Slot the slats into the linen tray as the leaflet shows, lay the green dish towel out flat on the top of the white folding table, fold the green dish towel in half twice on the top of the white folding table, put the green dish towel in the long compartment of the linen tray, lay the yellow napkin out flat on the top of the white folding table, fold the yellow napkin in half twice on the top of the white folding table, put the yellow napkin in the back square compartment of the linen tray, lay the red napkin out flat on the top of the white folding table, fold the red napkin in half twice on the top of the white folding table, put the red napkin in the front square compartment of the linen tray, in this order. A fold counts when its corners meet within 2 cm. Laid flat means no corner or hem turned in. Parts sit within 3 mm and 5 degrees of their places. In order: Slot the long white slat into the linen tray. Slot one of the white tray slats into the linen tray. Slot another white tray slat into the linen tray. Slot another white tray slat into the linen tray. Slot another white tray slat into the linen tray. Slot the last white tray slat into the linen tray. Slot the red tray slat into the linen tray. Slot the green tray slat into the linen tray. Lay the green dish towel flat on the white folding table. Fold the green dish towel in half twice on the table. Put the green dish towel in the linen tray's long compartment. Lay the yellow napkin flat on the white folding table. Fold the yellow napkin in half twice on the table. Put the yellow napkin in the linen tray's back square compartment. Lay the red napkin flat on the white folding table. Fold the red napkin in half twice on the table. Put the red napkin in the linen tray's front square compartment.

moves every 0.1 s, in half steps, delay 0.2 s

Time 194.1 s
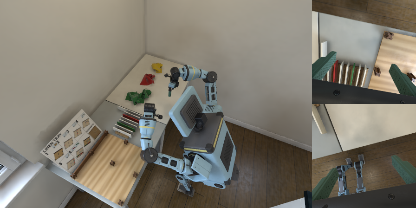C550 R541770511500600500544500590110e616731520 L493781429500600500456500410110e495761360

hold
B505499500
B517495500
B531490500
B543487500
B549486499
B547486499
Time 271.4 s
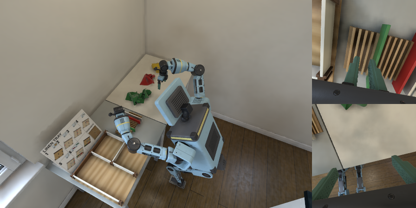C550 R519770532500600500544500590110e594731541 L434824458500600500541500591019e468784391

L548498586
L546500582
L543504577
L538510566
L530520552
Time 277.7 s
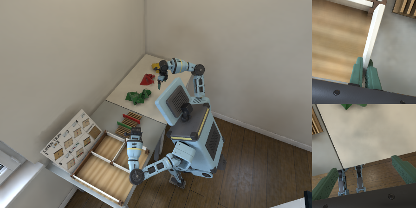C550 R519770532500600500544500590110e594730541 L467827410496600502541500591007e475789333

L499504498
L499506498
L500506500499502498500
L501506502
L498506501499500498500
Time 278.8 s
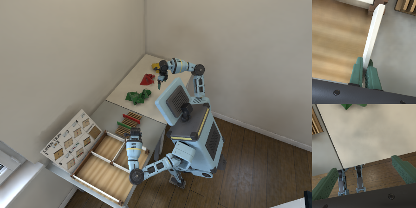C550 R519770532500600500544500590110e594730541 L467830410498600501541500591007e475790334

L498520501
L498520501
L498520501
L498520501
L499522498
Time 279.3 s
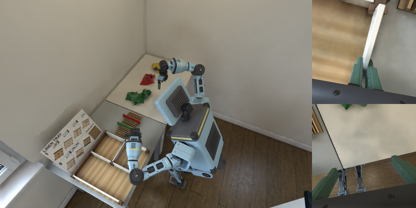C550 R519770532500600500544500590110e594730541 L467834410500600500541500591007e475792334

L499522498
L500516500
L500508500
L500506500
L500508500
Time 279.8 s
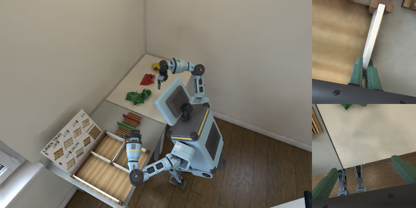C550 R519770532500600500544500590110e594730541 L467839410500600500541500591007e475794334

L500508500
L499510498
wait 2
L499510498500500500514
L499510498500500500512
hold
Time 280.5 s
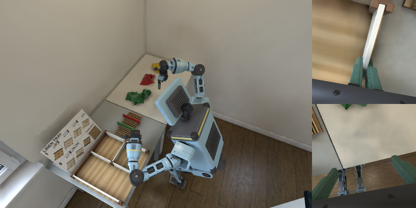C550 R519770532500600500544500590110e594730541 L467840410500600500541500591011e475794334

hold
hold
hold
hold
L500482500e498486501
L500460500
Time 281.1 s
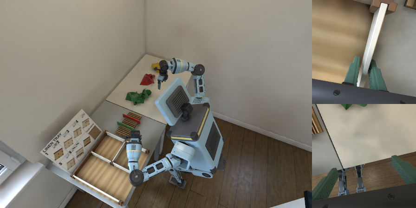C550 R519770532500600500544500590110e594730541 L467841410500600500541500591019e475795333

L498438501
L496428509
L490444538
L482466568
L478484589
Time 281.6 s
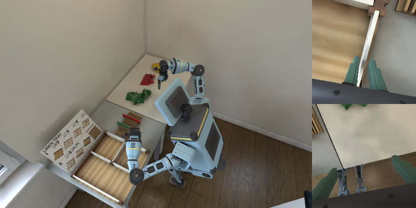C550 R519770532500600500544500590110e594731541 L466827412499600501541500591019e473788338

L478496596e473486597
L480500600
L479502603
L476502602
L475502600
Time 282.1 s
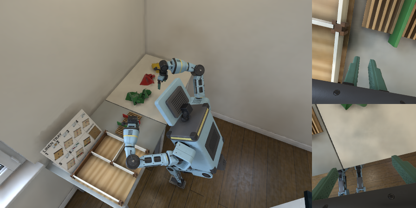C550 R519770532500600500544500590110e593731541 L460824437500600500541500591019e466785365

L477500599
L479500598
L476498597
L475500596
L478506585
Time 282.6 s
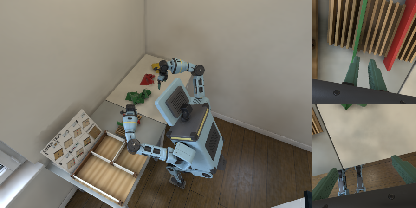C550 R519770532500600500544500590110e594731541 L453824464500600500541500591019e468784393

L480514569
L487532542
L495548519
L496552505
L496548500
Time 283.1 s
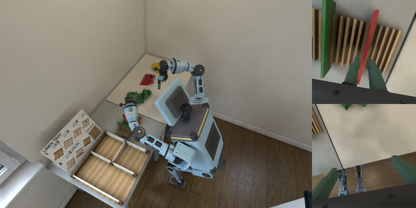C550 R519770532500600500544500590110e594731541 L449828482500600500541500591019e474786410

L496544498
L499538498
L499522498
hold
hold
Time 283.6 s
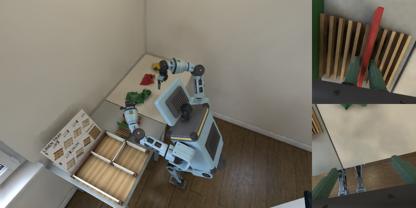C550 R519770532500600500544500590110e594731541 L448840482500600500541500591019e473791409

L500500500500500500481
L500500500
hold
hold
hold
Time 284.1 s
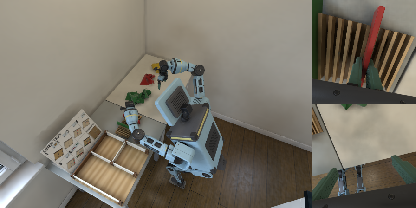C550 R519770532500600500544500590110e594731541 L448840482500600500541500591007e473791409

hold
hold
hold
L500482500
L500462500
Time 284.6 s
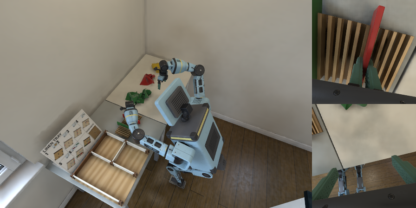C550 R519770532500600500544500590110e594731541 L448840482500600500541500591007e473791409

L500450500
L502444499
L503434494500502500500
L506430483500506500500
L513452458500516500500
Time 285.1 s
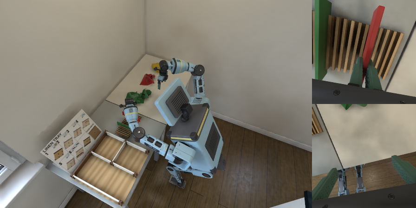C550 R519770532500600500544500590110e594731541 L449826482500600500542500591007e474784410

L521480432500530500500
L523496417502536499500
L526500413502536499500
L526500413499536498500e482504409
L524500414499536498500
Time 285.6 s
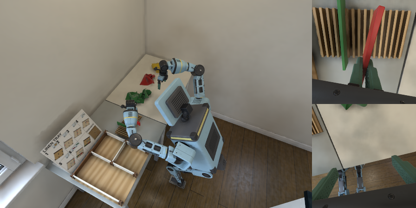C550 R519770532500600500544500590110e594731541 L454820464499600502564499577007e467783389

L522500415500536500500
L521502413500536500500
L524500414501536497500
L526500413501536497500
L524500414500536500500
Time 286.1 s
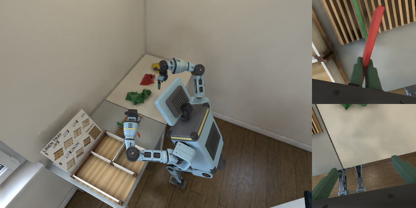C550 R519770532500600500544500590110e594730541 L461819441499600503586499551007e466785365

L525498416500536500500
L526500418500536500500
L526502418500536500500
L523502417500536500500
L522500415502534499500
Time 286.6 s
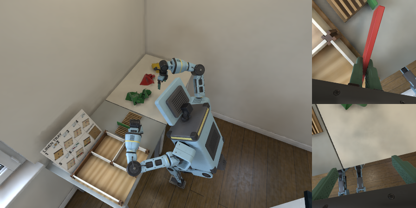C550 R519770532500600500544500590110e594730541 L468819417499600504598500519007e472787342

L522500415502534499500
L524500414499536498500
L524502414500536500500
L523502417500534500500
L522500422500532500500
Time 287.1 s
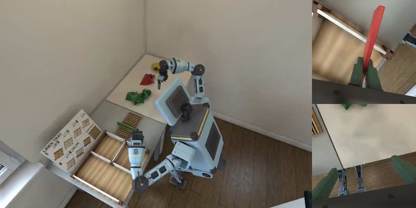C550 R519770532500600500544500590110e594730541 L475820394501600505599500484007e485790319

L518500432500530500500
L514504448500524500500
L511508463500518500500
L506512478500510500500
L501516490
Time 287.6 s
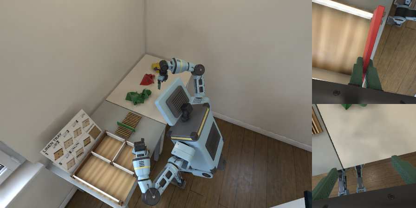C550 R519770532500600500544500590110e594730541 L480821377502600505592501460007e501790304

L499520498
L499520498
hold
L500502500
hold
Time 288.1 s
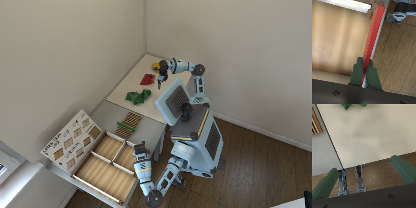C550 R519770532500600500544500590110e594730541 L480825376502600505591500459007e504790303

hold
L499500503
L499502503499500498500
L498504501
L500506500
L500506500
L500504500
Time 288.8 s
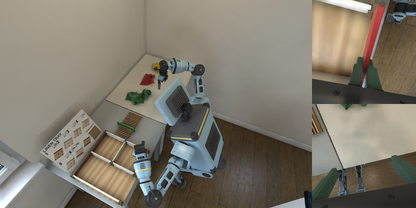C550 R519770532500600500544500590110e594730541 L480826376503600505591500459007e503790303

L500504500
L500504500
L499504498
hold
L499500498
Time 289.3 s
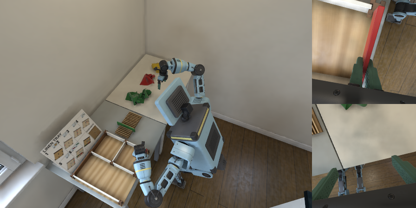C550 R519770532500600500544500590110e594730541 L480827376503600505591500459007e504790303

L499500498
L499502498498500501500
L499504498
L499506498498500501500
L499506498498500501500
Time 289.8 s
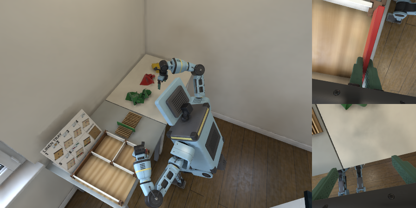C550 R519770532500600500544500590110e594730541 L480827376502600504591500459007e504791303

L500506500
L500506500498500501500
L500506500
L500506500498500501500
hold
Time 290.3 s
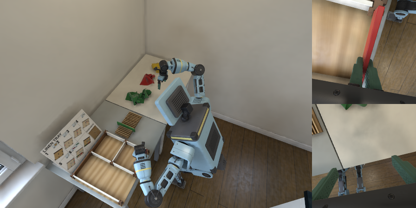C550 R519770532500600500544500590110e594730541 L480829376501600503591500459007e503791303

hold
hold
L502508499498500501500
L503516501497500502500
L501520502
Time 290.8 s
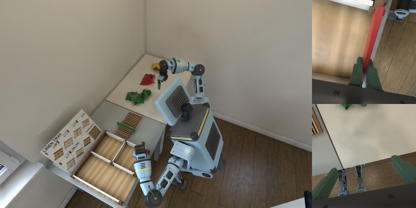C550 R519770532500600500544500590110e594730541 L480830376501600502591500459007e503791303

L498520501
L500518500
L501518502
L501518502
L500518500
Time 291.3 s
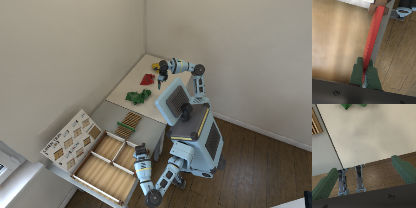C550 R519770532500600500544500590110e594730541 L480836376500600501591500459007e503792303

L500514500
L500510500
L500508500
L500506500
L500508500
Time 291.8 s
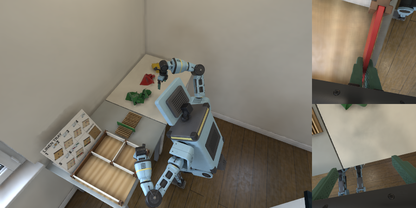C550 R519770532500600500544500590110e594730541 L480839376500600501591500459007e504792303

L500510500
hold
hold
L500512500499500498515
L500512500499500498512
L500508500
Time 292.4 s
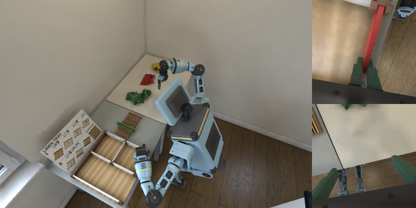C550 R519770532500600500544500590110e594730541 L480840376500600500591500459012e504792303

hold
hold
hold
hold
L500482500
L502462499
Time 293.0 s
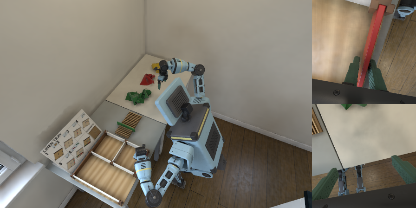C550 R519770532500600500544500590110e594730541 L480841376501600500591499459019e504792303

L502444499
L499432505500498500500
L490442522500488500500
Re500502500 L479462540500478500500e449496539
L471482554500472500500
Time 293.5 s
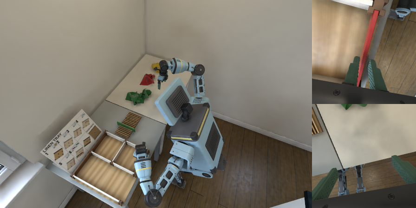C550 R519770532500600500544500590110e594730541 L480827377500600500592500461019e499791306

L469494562500468500500
L469500567499466498500
L468500568500464500500e447494564
L468500568500464500500
L467498566501464502500
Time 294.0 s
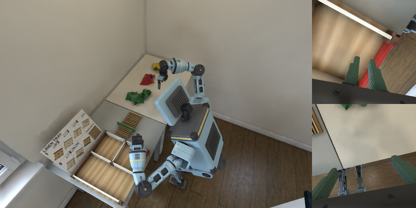C550 R519770532500600500544500590110e594731541 L472824393501600500599499489019e483790322

L467500566501466502500
L468502565500466500500
L468502565500466500500
L468500565501466502500
L468500565501464502500
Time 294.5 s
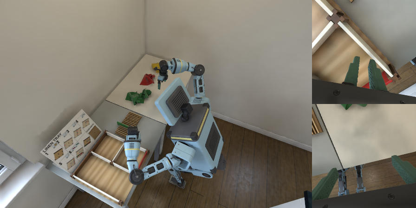C550 R519770532500600500544500590110e594731541 L462824411501600500597499523019e472790340

L469502567500464500500e480490565
L469502567500466500500
L470502564501466502500
L470502564501466502500
L471500566501464502500
